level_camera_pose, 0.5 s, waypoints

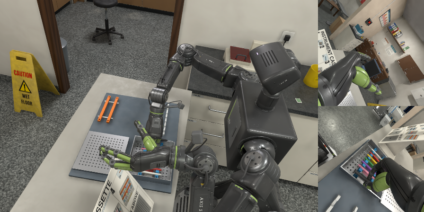R 61 889 701, -8 99 12, -2 12 -99, 1, tips 20 24 125, 20 43 116, 6 36 72, -9 33 67, -19 34 62. L -53 505 405, -74 -3 68, 68 -10 73, 96, tips 15 12 123, 21 -106 124, 4 -106 125, -13 -107 122, -28 -104 102. Base. Camera 1839, 6 69 72, 100 -9 0
R515722425492599512498512401001t500500500i500500500m500500500r500500500l500500500 L487626351426497568568490573096t500500500i500500500m500500500r500500500l500500500 B500500500

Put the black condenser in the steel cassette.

R513726422492599511494510401001t500503500i500498499m500501500r500500499l501500500
